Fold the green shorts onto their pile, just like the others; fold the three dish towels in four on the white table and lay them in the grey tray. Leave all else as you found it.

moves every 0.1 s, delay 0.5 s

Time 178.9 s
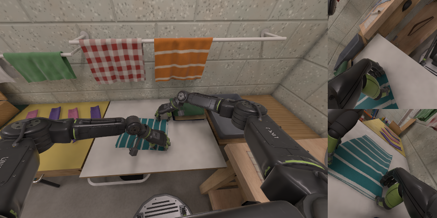C545 R500643367494600501400494507040t515519624i521574625m504574625r488574621l473576610e576575315 L495643318501600507400501505039t515480624i521427625m504426625r487426621l472423609e404571292 E492545

R501503498
R501503498 Li500498500
Lm500498501
Li500497501
Rt500505499i500499500m500499500r500495500l500495500 L499502499t501496500i500500501m500500501r500505500l500506500
R499503499500500501500t501511498i500495499m501498499 L498502499t501489499i500504500m500502500
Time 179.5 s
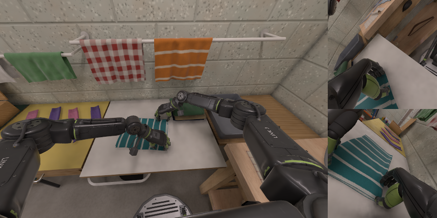C545 R500643368495600501400495507041t515519625i521574625m504574625r488574621l473576610e575575316 L495644319501600507400501505039t515480624i521427625m504426625r487426621l472423609e405572293 E492545

R498503499500500502500t501518496i500492499m501496499 L497502499t502481496i500509498m500505499r500505500
R497502498t502519496i500491499m500495499r500498500l500498500 L496502499500500502500t501481495i500511498m500507498r500503500l500503500
R497501498500500502500t501514497i500493499m500495500r500498500l500497500 L496502499t501486496i500509498m500507499r500504500l500504500
R497500499t501509498i500493499m500495500r500496500l500496500 L496501499i500506499m500505500r500504500l500504500
R498500499501500502500t500506499i500494499m500495500r500495500l500495500 L496501499t500496499i500505499m500504500r500504500l500504500
R498501499t500505499i500494499m500495499r500495500l500495500 L496502499t500497500m500503500r500504500l501504500
R498501499500500502500t500505499i500495499m500495499r500496500l500496500 L496502499t500497500i500504500m500503500
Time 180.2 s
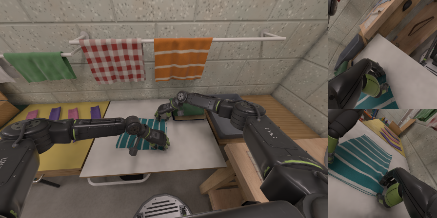C545 R500643367494600501400494507028t515528623i521569624m504572624r488570621l473572610e575575316 L495644319501600507400501505027t516470623i521430625m504428625r487430621l472429609e404572292 E492545

R497502499t500505499i499494499r500496500l500496500 L496502499500500501500t500496499m500503500r500503500l500503500
R497502499500500501500t500506498m500497500 L495502499t500495499i499505500m500503500r500503500l500503500
R497502499500500501500t500506498i500493498m500497500r500497500l500497500 L495503499i499505499m500503500r500503500l500503500
R497502499500500502500t500507498i500493498m500497500 L495503499t501494498i500506499m500503500r500503500l500503500
R497502499m500497499r500498500 L495503499t501493498m500503500r500503500
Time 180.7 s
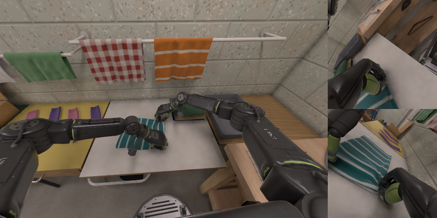C545 R498644367491600501401491507005t517543620i521561624m504564624r488563621l473565610e575577315 L494644319500600507400500505003t516456620i521440623m504437623r487437621l472435609e404571292 E492545

R497502499500500501500t501508497i499493498m500496499l499499500 L494503499t501493497i500507498m500503499l500502500
R497502499500499501500r500498500l499498500 Lt501492497m500503499r500502500l500502500
R497502499500499502500i500492498 L495503499500500502500i500508498
R497503499t501508497 L495503499
R498502499500500501500t501509497m500496499 L495503498t501492497m500503500r500501500l500501500
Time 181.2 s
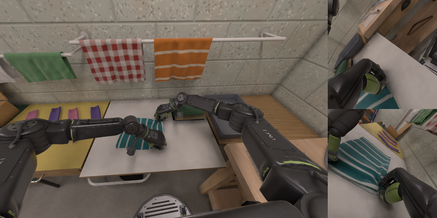C545 R497644368487599501401487507002t516543621i521559624m504561624r488559621l473561610e574578315 L492644319500600507400500505000t516456621i521441624m504441624r487441621l472440609e403571292 E492545

Ri499492497r500499500l500499500 L496503498t501491497
Li499508497r500501500l500501500
Ri499491497m500495498 Lt501490496i499509497m500503499r500502500l500501500
Ri500491497 Ll500501500
Rt501510496 Lt501490496
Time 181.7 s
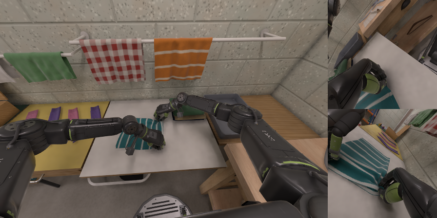C545 R495644368485599501401485506002t516543621i521559625m504561625r488557621l472559610e574579315 L491644319499600507400499505000t516456621i521442624m504442623r487444622l472442609e402571291 E492545

Ll500501500
Lm501503499
hold
R498500498 L497500499500500500500
R497494498500501499500 L496495499499500499500
R496488498500501498500r500499500 L495489499498500498500t501489496
R495483498500501498500l500499500 L494484499498500497500i500510497m500503499
R494483498500501498500 L494482499498500496500r500501500
R492482498500501498500 L492483498498500495500m500504499l500501500
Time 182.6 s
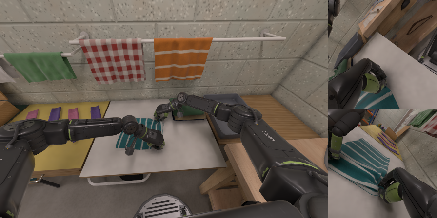C545 R495644368484599501401484506001t516543621i521559625m504560625r488556621l472558610e574580315 L491644319499600507400499505000t516456621i521442625m504444624r487446622l472444609e402571291 E492545

R490483498500501498500 L491484499498500495500t501488495i499510497r500501500
R488484499500501498500m501496499 L489485500498500495500r500501500
R487486499500501498500 L487486500498500495500l500501500
R485486499 L485487500499500495500i499510496m500504498r500501500
R484486499500502499500t501510496i499491497 L484487500499500495500
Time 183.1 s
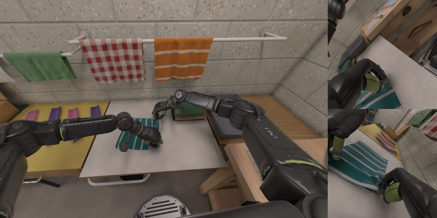C545 R493637367488599501401488508000t516544621i521558625m504559624r488555621l472557610e574575315 L488637318505600504400505505000t516456622i522442625m504444624r487446622l472444609e398570288 E492545

R483487500500502499500e483489506 L483488499499501496500
R483489500500501498500m500496498 L483490500499501496500
R482491500500501499500t501511496i500491497r500499500 L483491500499500496500t502487495
R483493499500502499500l500499500 L483493500499500496500
R485494499 L485494500499500496500
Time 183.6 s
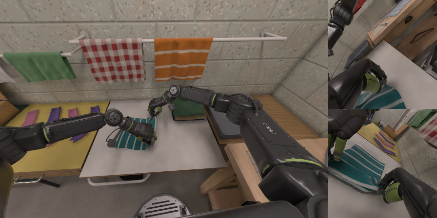C545 R486630367491600501401491510000t516544621i521558625m504559625r488555621l472557610e571570318 L481630319514599501401514505000t516456622i521443625m504445624r487448622l472446609e391570282 E492545

R489495500 L489496500i499510496l501501500
hold
R500498499m500495499 L500499500
Le501496503
Ri499490497m500495498
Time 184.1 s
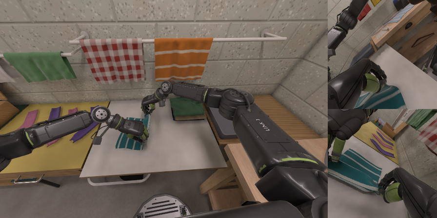C545 R477625367493600501401493513000t516544621i521558625m504559625r488554621l472556610e563566320 L473625319522598499403522505000t515456622i521443625m504445624r487448622l472446609e385571274 E492545

Rt501512496
Rr500499500l500499500 Lt502487494
Rt501512495i500489496m500495498
Rt501513495
Rm501494498r500499500l500499500 L502499499m500504499
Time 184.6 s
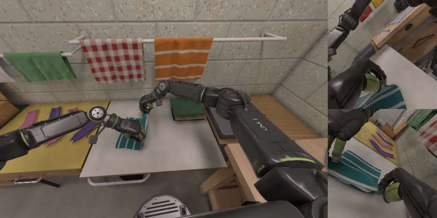C545 R475625368493600501401493513000t516544622i521558625m504558625r488554621l472556609e560565320 L470625320523597499403523505000t515456622i520443625m504445624r487448622l473447609e383570273 E492545

hold
Lt502490496
Ri499488496
Li500509497r500501500
hold
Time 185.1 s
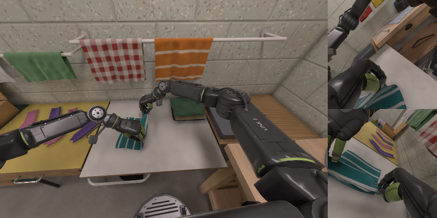C545 R475625368493600501401493513000t516544622i521559625m503559625r488553621l472555609e560565320 L470625320523597499403523505000t515453621i520445624m504445624r487448622l473447609e383570273 E492545

Rm500493497r500499500l500499500 Lt500507503i500500501m500500501r500503500l500502500
Lt500505503i500503500m500502501r500501500l499500500
Lt500503503i500504500
Rt501514494 Li500505500r500499500l500499500
R504500499 L501499500500501501500t500501500i500503500m500499500r500499500
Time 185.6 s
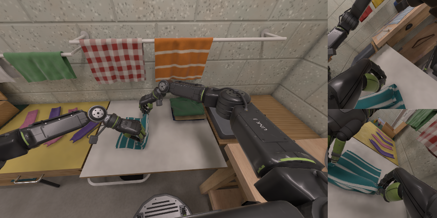C545 R475625368493600501401493513000t517544622i521558626m504558626r488552621l472554610e560565320 L471625319523597499403523505000t515452621i521444625m504447624r487448622l473447609e384570273 E492545

R510501499 L500499502501502503500t500503500i500500499m500497500r500496500l500497500
R515502499 L500499504502504505500t500509500i500492500m500491500r500490500l500491500
R518503499501499501500 L500500505502505506500t500510500i500493499m500490500r500490500
R520505499 L500501506502505507500t500509500i500492500m500492500r500491500l500492500
R520507498500498501500 L499502506502506508500t500508500i500492500m500492500r500491500l501493500
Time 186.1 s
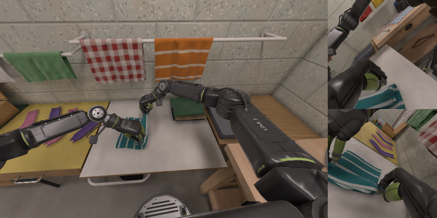C545 R475625368493600501401493513000t516544623i521558626m504558626r488552621l472553610e560565320 L471625319523597499403523505000t515457625i521446626m504449625r487450622l472447609e384570273 E492545

R519508499e510505498 L499502505503506508500t500508500i500491500m500492500r500491500l501492500
R518509499500499501500 L499503505503506508500t500507500i500493500l500492500
R517510498500498501500 L499504504503506508500t500506500i500494500m500494500r500494500l500492500
R516512498 L499505504503507508500i500496500
R514513499500499501500 L499505503503507507500t501504500i500496500m500496500r500496500l500496500
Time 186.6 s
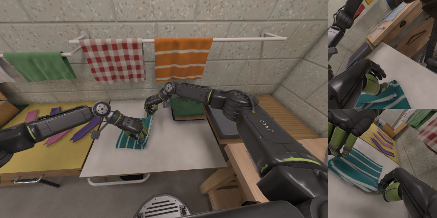C545 R482627368493600502401492513000t516544622i521558626m504558626r488552621l472553610e566567319 L470625322515599500402515512014t515468625i521440625m504438625r487439622l472438609e386568277 E492545

R513515498500498501500 L500506503502506506500
R511514498 L499507502502505506500t500503500i500498500m500498500l500498500
R509513498500499500500 L500506501503505505500
R506510498500499500500 L500504500502504504500
R503504498
